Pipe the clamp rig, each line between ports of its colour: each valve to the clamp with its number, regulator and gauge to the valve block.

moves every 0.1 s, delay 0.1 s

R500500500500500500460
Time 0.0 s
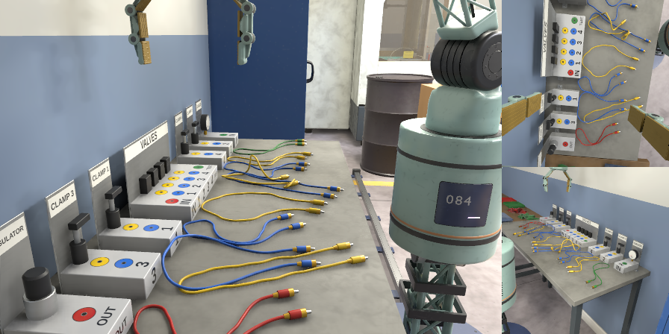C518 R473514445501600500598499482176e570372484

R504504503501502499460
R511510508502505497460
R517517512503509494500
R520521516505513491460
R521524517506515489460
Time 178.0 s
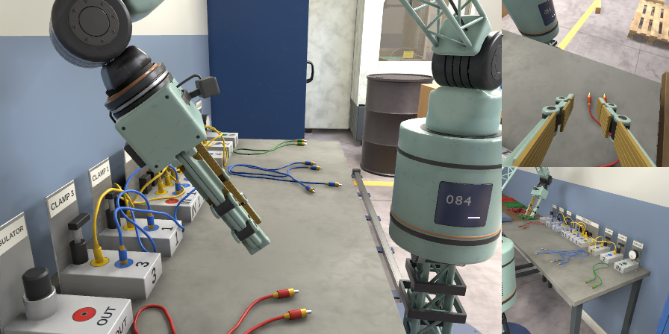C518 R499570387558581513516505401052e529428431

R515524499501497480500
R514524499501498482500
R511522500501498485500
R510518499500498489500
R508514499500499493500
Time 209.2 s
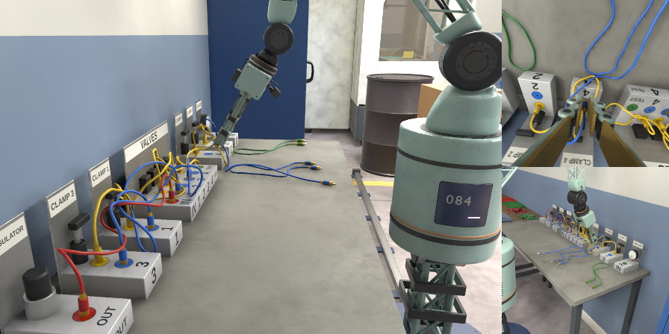C518 R477576558450587504488497401012e546387544

R486503502
R494501501
hold
hold
hold
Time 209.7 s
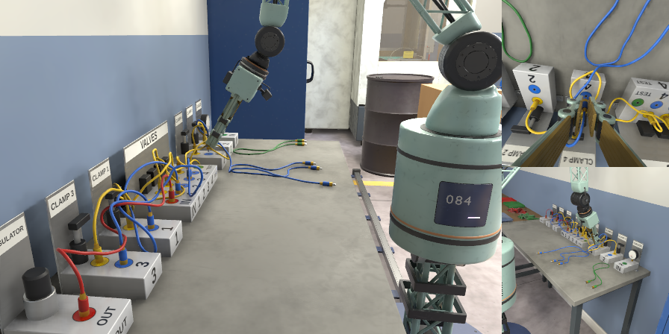C518 R472577558450586504488498401012e543390544

hold
hold
hold
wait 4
R500501500
R500503500
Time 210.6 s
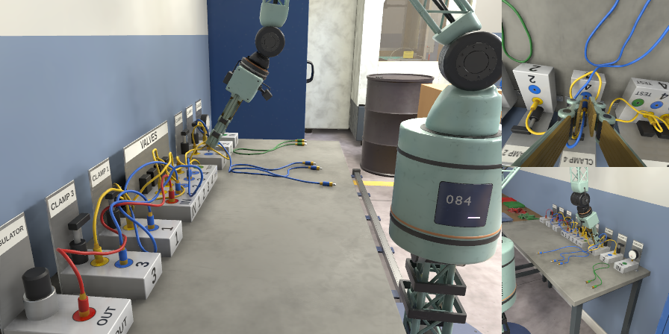C518 R472577558450586504487497401012e543390544

R500505500
R500506500
R499505500
R499506501
R499507500
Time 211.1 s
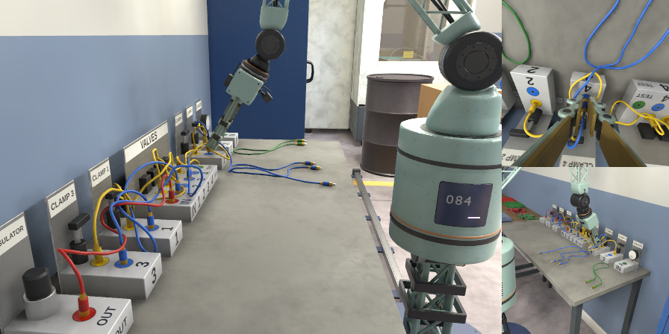C518 R472579558449586504487497401012e541392545

R499508500
R500508500
R499508501
R499506501
hold
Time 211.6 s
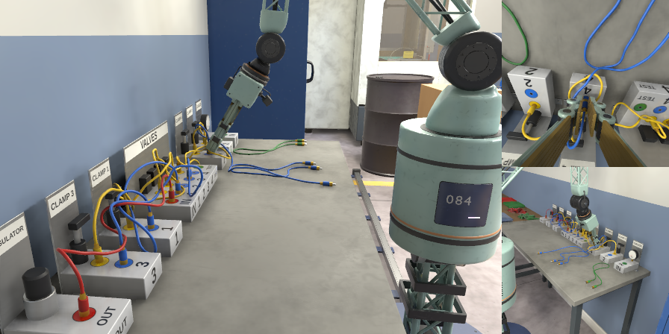C518 R472581558449586504488497401012e539393546

R500505500
hold
R500504500500500499514
R501502500500500499511
hold
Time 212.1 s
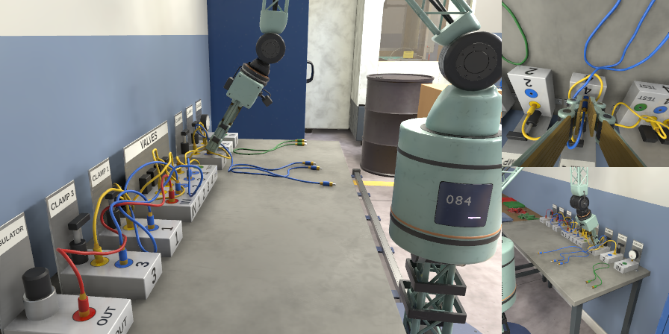C518 R472581558449586504488498401013e539394546

R501499500
hold
hold
hold
hold
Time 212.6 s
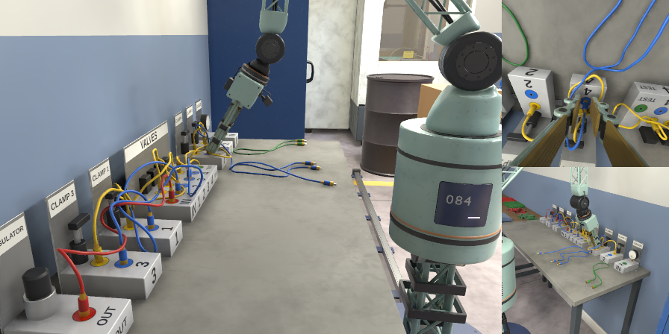C518 R472582558449586505487498401023e539394546

hold
hold
R508489500
R517477499
R528465498500501498500
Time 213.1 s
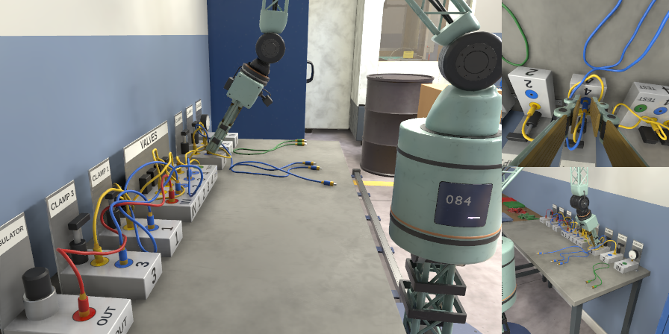C518 R473581558449586505487498401023e540392546

R532461497501502495500
R538460495501504491500
R543463492501505487500
R546475485499505483500
R547487477498505481500
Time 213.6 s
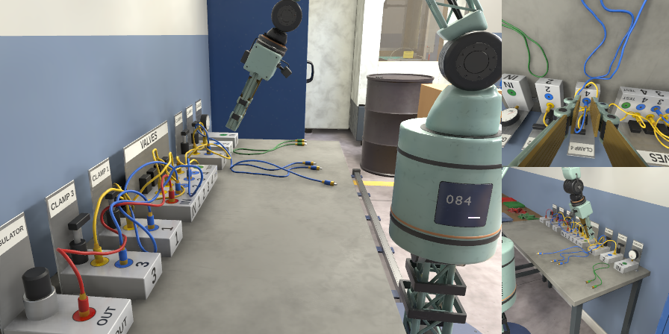C518 R488563557456589507483500401023e565374536

R543496472496504479500
R540502468495503478500
R535505466494502478500
R533506468494502478500
R530508471493502478500
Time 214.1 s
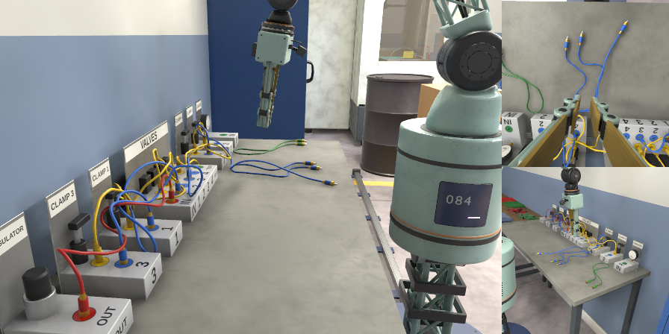C518 R512559542490599504476502403023e573369526

R528509473492502478529
R526510475492503479500
R525510476491503479500
R524511479491503479500
R523513482492503479500
